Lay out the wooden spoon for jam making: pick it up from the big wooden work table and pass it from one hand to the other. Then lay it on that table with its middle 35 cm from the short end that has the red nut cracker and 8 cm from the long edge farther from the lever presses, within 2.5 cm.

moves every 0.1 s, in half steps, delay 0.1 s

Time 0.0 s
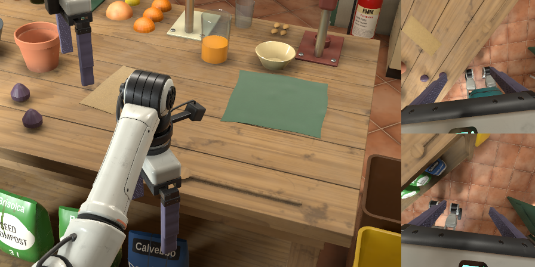C538 R486684418500600501547500412128e465651354 L441658499501600499547499412128e377626519

hold
L509510499502504496500
L524526497504510491500
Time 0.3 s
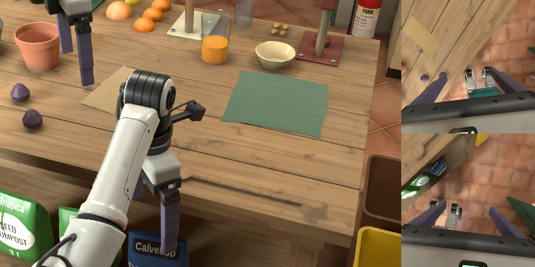C538 R486684418500600501547500412128e465651354 L442659499502600500546499411128e377626519

L542540496507518484500
L553546495509522481460
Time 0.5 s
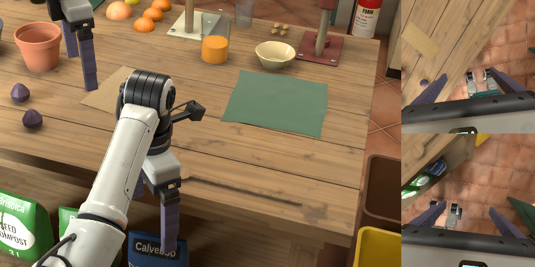C538 R486684418500600501547500412128e465651354 L446663499507600502540499408128e378627521

L557552494508524479500
L558554496507524477500
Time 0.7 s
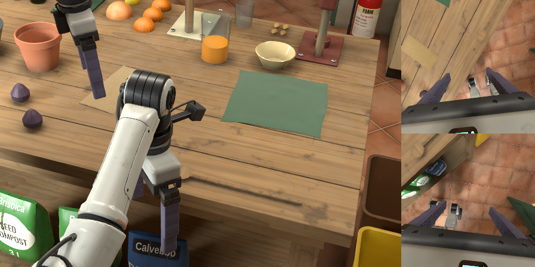C538 R486684418500600501547500412128e465651354 L452669498515599505531500405087e378629523

L558554496506524475500e497518527
L557552494504524475500e496518528
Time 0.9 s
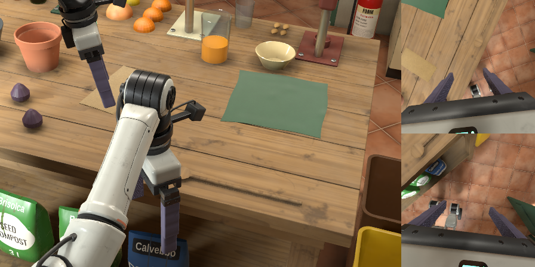C538 R486684418500600501547500412128e465651354 L459675498525597506522500403088e378631526

L558554491502524476500
L558554491502524476500
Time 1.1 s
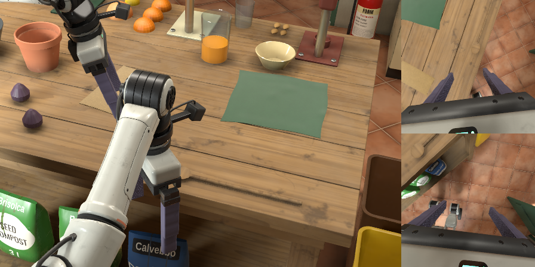C538 R486684418500600501547500412128e465651354 L465681497534594504513499401088e378634529

L557554490502524476500
L555552491502524476500
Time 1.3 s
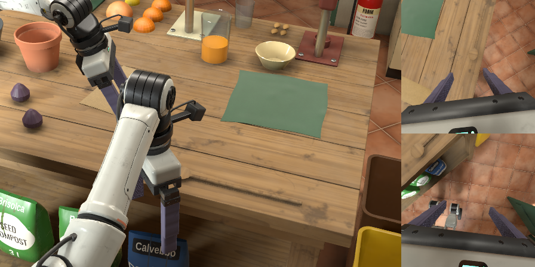C538 R486684418500600501547500412128e465651354 L470686496540592502506499400088e379635531

L556552488499524475500
L557550487499524475500
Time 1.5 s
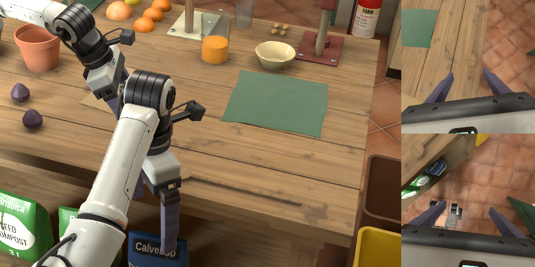C538 R486684418500600501547500412128e465651354 L478693495550586497494500400088e380641535

L557550487497524476500e508540525
L556552488495524475500e508546525
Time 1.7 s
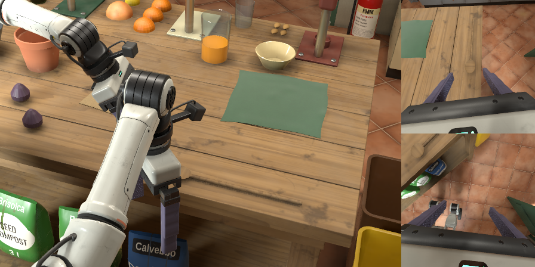C538 R486684418500600501547500412128e465650354 L484699493557581491485500401088e382646538

L550550491496522477500e510548524
L545540494496518481500e511544519
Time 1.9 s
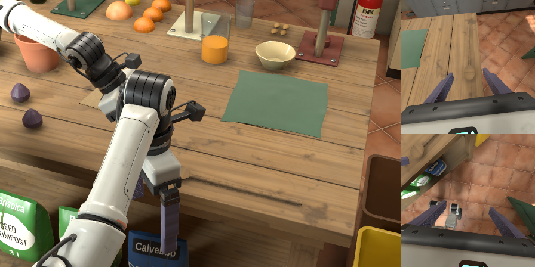C538 R486684418500600501547500412128e465651354 L489703492562577486478500402088e382648539

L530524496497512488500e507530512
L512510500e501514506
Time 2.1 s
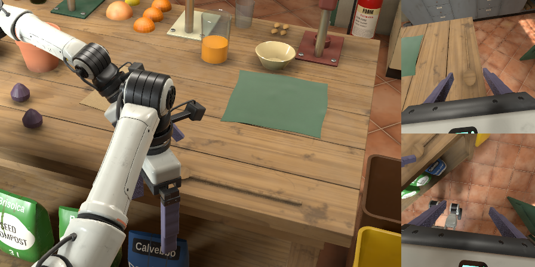C538 R486684418500600501547500412128e465650354 L493707491565573481472500404088e384653541

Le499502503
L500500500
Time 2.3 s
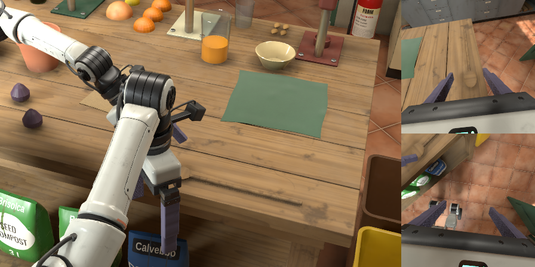C538 R486684418500600501547500412128e465651354 L494708491566572480471500404088e384655542

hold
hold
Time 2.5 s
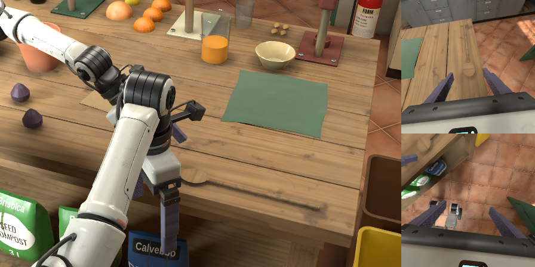C538 R486684418500600501547500412128e465650354 L494708491566572480471500404088e384655542

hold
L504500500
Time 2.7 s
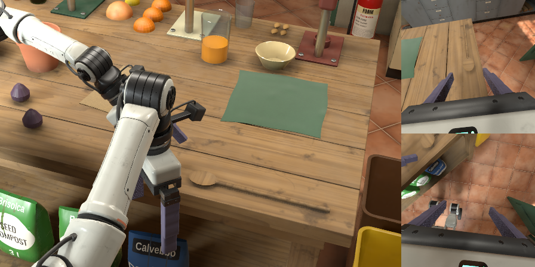C538 R486684418500600501547500412128e465650354 L494708491566572480471500404088e384655542

L524500493
L544504488500502500500
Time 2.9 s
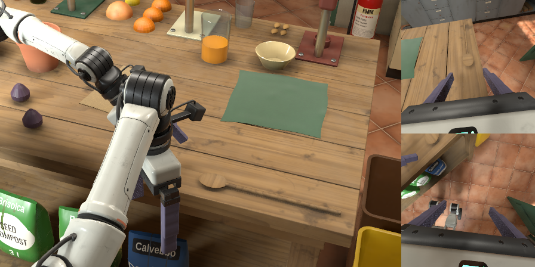C538 R486684418500600501547500412128e465650354 L495708491566572480471500404088e385655542

L561512485
L566522486499502498500
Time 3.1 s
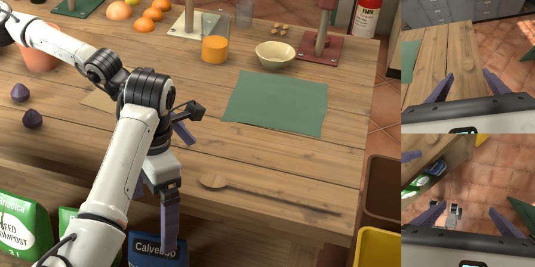C538 R486684418500600501547500412128e465650354 L501708490566572480470500404088e389656539

L546536491
L520546498
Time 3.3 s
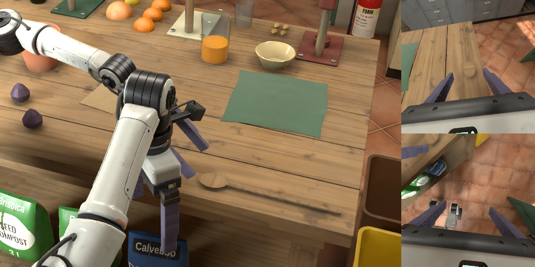C538 R486684418500600501547500412128e465650354 L508712488566572479470500405088e394659535

L504540500
L500530500500500500460
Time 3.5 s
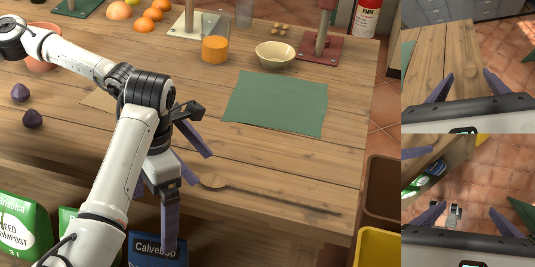C538 R486684418501600501547500412128e465650354 L509717488566572479470500405088e397662534

L498518501500500500460
L499510503500500500460
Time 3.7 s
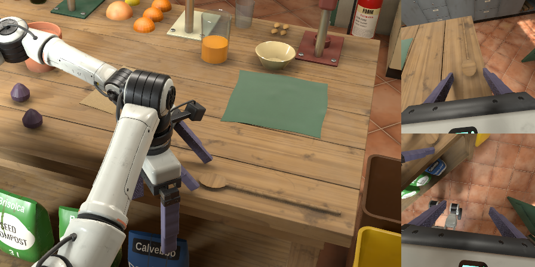C538 R486684418500600501547500412128e465650354 L509720488566572479469500405088e397664535

L500504500
hold
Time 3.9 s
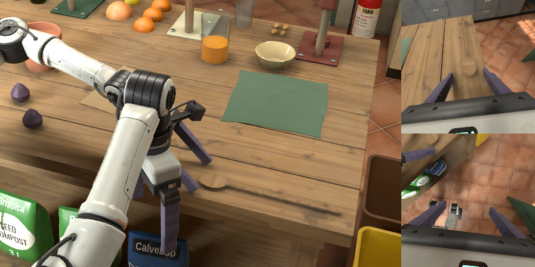C538 R486684418500600501547500412128e465650354 L509720488566572479469500405071e397664535

L500500500500498500460
L500500500500498500460
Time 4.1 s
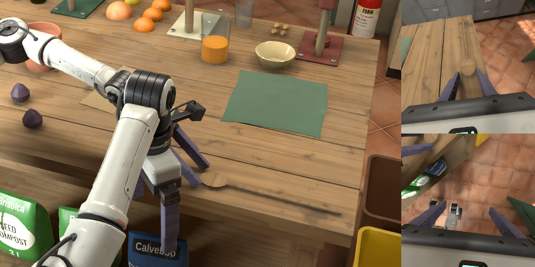C538 R486684418500600501547500412128e465650354 L509720488566572479470500405046e397664535

L500500500500500500490e498492497
L500500500500500500490
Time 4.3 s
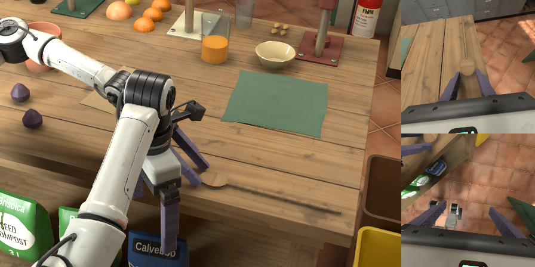C538 R486684418500600501547500412128e465651354 L509720488566572479470500405045e397663534

L500500500500500500490
hold
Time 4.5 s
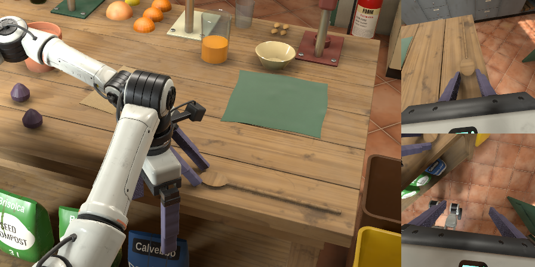C538 R486684418500600501547500412128e465651354 L509720488566572479470500405045e397663534

hold
L500500500500500500528
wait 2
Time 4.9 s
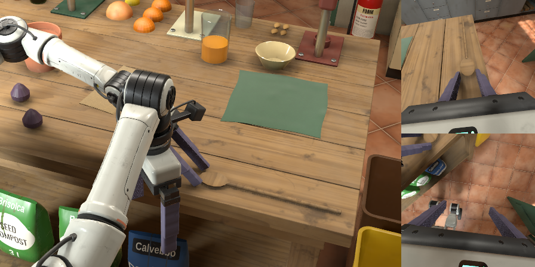C538 R486684418500600501547500412128e465651354 L509720488566572479470500405046e397663534

hold
hold
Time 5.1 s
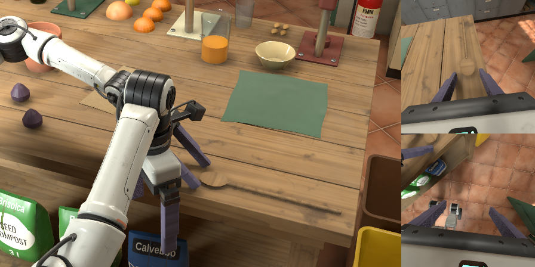C538 R486684418500600501547500412128e465651354 L509720488566572479470500405074e397663534

hold
L508498498
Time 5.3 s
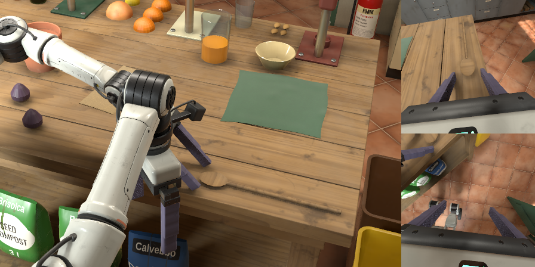C538 R486684418500600501547500412128e465651354 L509720488566572479470500405073e397663534

L524494493
L532494491
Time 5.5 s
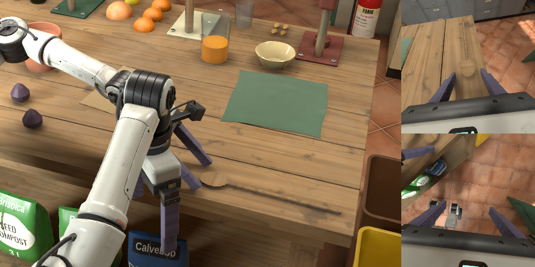C538 R486684418500600501547500412128e465651354 L510720488566572479470500405073e397663534

L527498491
L518502494500500500460
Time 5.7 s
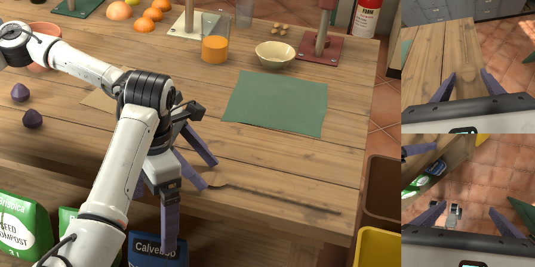C538 R486684418500600501547500412128e465651354 L514719486566572479470500405073e401665530

L508504498500500500460
L503504501500500500460
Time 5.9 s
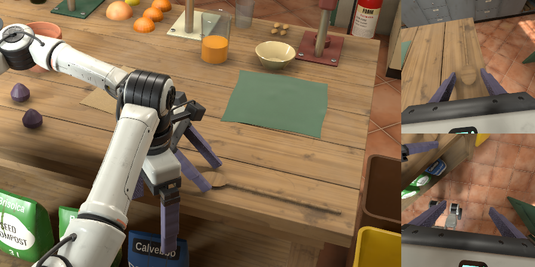C538 R486684418500600501547500412128e465651354 L515720486566572479470499405070e402665529

L501502502502500499460
L500500500502500499460
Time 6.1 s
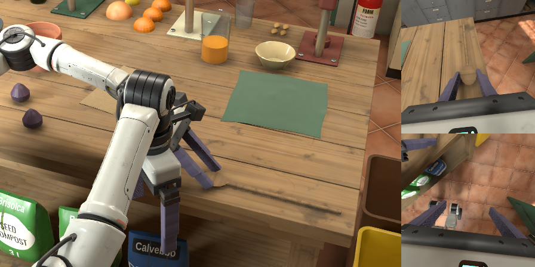C538 R486684418500600501547500412128e465651354 L515720486566572479470500405045e402666529

L500500500500500500490
L500500500500500500490
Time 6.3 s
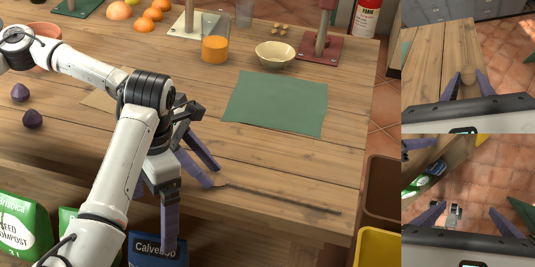C538 R486684418500600501547500412128e465651354 L515720486566572479470500405045e402665529

L500500500500500500490
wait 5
R510500529501506495500e495482515 L495480499
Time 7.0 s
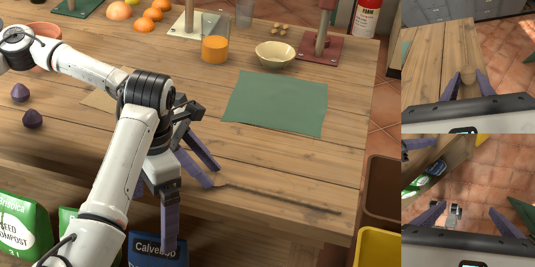C538 R486684418500600501547500412128e465651354 L515720486566572479470500405045e402665529

R522500561506514490460e489462532 L487460498
R529498588507518484500e486452550 L476444498499498498500
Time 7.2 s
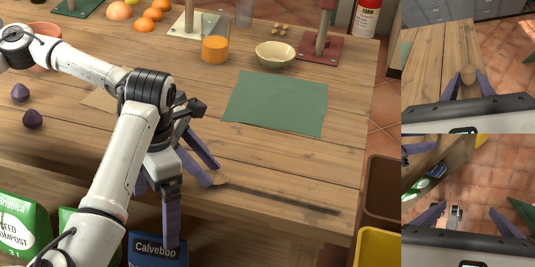C538 R488684422503600501544500410128e464649355 L515717486566572479470500405045e402665529

R536498600508522482500e490460566 L464440498499496498500
R539496605508522479500e496472576 L449444500500494500500
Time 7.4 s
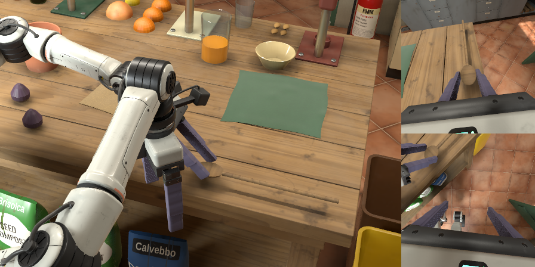C538 R492684432509600503537500407107e463644361 L511711486566572480471500404045e399661530

R539496602508522479500e497482581 L439454503500492500500
R538494600508522479500e493486586 L431466506500488500500
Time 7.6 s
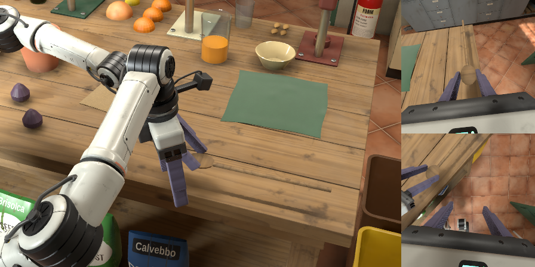C538 R496683443517598505529500404088e462641370 L505705486567572482474500403045e395656532

R540496599506522478500e488490590 L427476506498488501500
R540496599506524478500 L426480504499488503500
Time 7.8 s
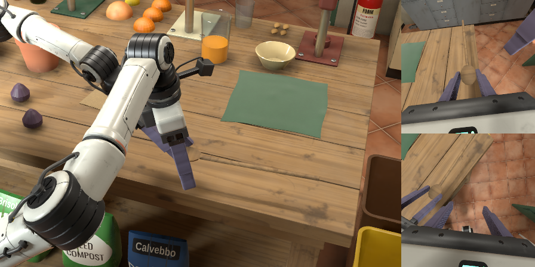C538 R501683457527596505519500402088e461638385 L495701487568572486480500402045e386649536

R538496600506524478500 L425482507501486502500
R538496600503522477500 L424482505500486500500
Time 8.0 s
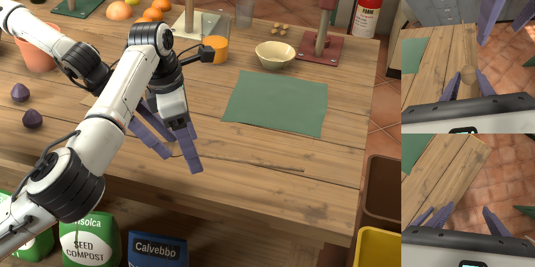C538 R505682465532594504512500401088e460638391 L489699487568572489484500401045e383647537

R539496598503520477500 L427484506498488501500
R534504585502518480500 L438486504499490503500
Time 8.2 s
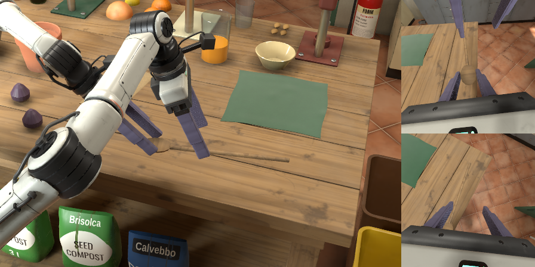C538 R510681478542591501501500400088e454641411 L479697488569572493490500400045e375643540

R526512564500514484500 L453488502501492502500
R514510536501508490500 L475494501
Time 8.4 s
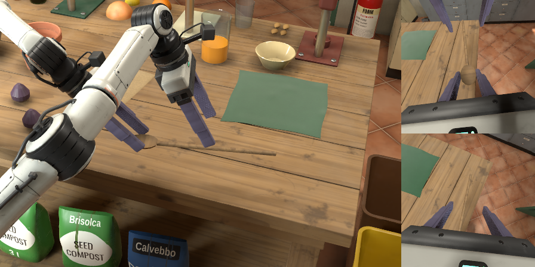C538 R512682484546589499497500400088e452644417 L474696488569572495493500400045e372642540

hold
R504500500
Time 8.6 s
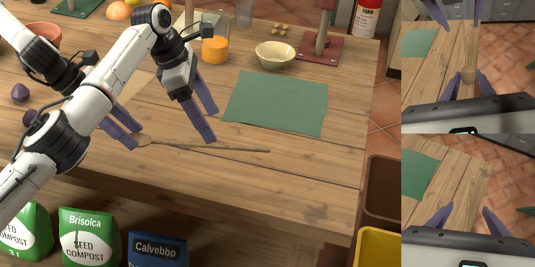C538 R513683487548588498494500400088e448647425 L472696489569572496494500400045e370641541

hold
R501504502
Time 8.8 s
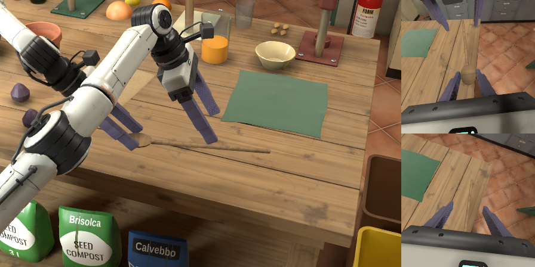C538 R513683487548588498494501400088e449647424 L472696488569572496494500400045e370641541

R504518500
R508536498
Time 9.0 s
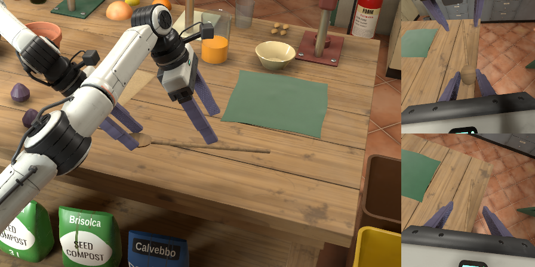C538 R513684487548587498494501400088e449647424 L472696488569572496494500400045e370641541

R510544497 L500500500
R510542497
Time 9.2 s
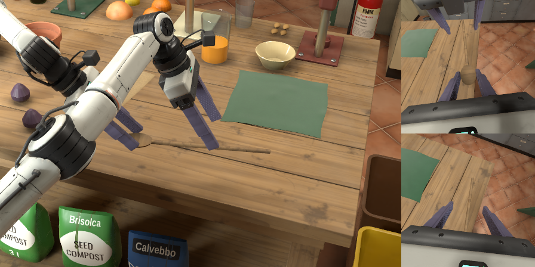C538 R515690487548587498494501400088e452648421 L472696488569572496494500400045e370641541

R508532498
R506522499500500500460
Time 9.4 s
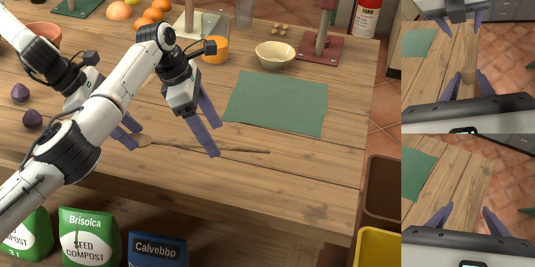C538 R516694486548587498494501400088e454649420 L472696488569572496494500400045e370641541

R502514499500500500460
R500508500500500500460
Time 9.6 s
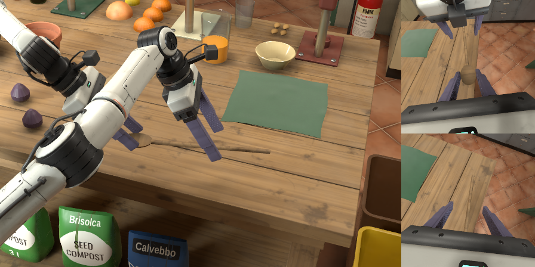C538 R516695486549587498494501400088e454650419 L472696488569572496494500400045e370641541

R500504500
hold
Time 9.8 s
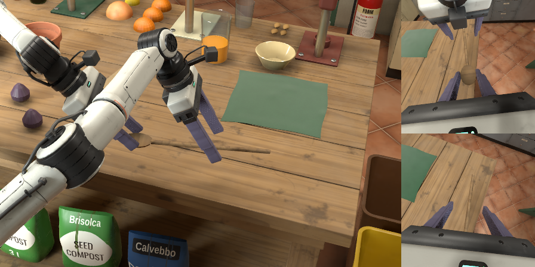C538 R516696486549587498494501400067e455650419 L472696488569572496494500400045e370641541

R500500500500500500460
R500500500500500500460
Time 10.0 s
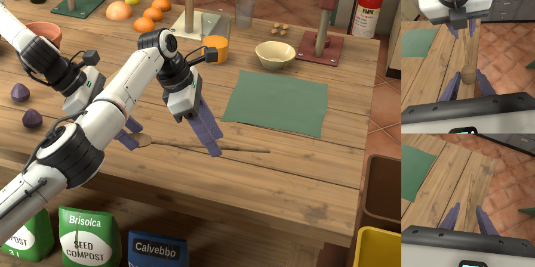C538 R516696486549587498494501400048e455650419 L472696488569572496494500400045e370641541

R500500500500500500460
R500500500500500500460
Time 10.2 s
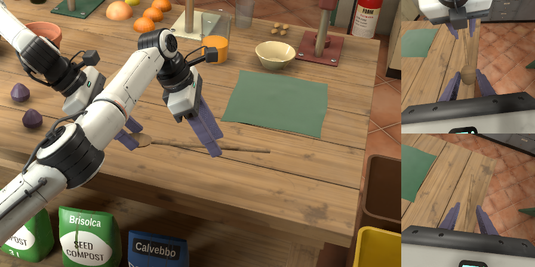C538 R516696486549587498494501400047e455650419 L472696489569572496494500400045e370641541

R498500501500500500490 L500500500499502498500
R498500501500500500490
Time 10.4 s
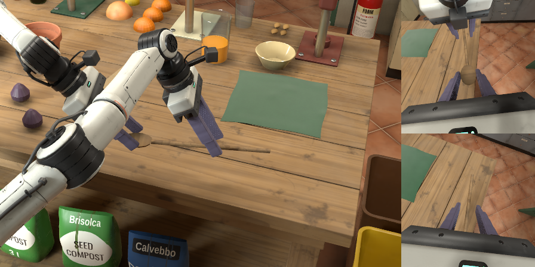C538 R516696486549587498494501400046e455650419 L472696489569572496494500400045e370641541

R498500501500498500490
R500500500 L501498497
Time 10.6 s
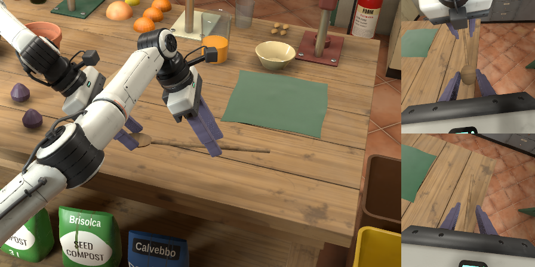C538 R516696486549587498494500400046e455650419 L472696489569572496494500400045e370641541

hold
hold
